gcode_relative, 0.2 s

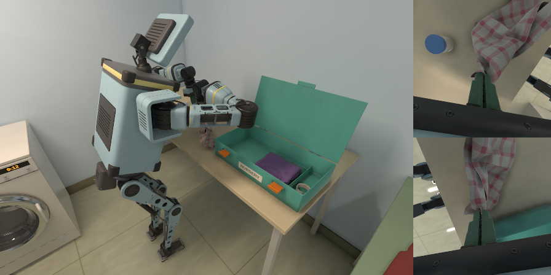R 358 -95 986, 12 10 -99, 99 -3 12, 2. L 427 102 998, 7 -12 -99, -97 -25 -4, 2. Base. Camera -261 -943 1547, 50 67 -55, 79 -61 -2

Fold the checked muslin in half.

T1 G91 G1 X2.1 Y-5.4 Z23.8 A1.5 B-2.3 C0.5 S0.5
T2 G91 G1 X-6.5 Y10.2 Z19.6 A-0.2 B-4.3 C-5.3 S0.0
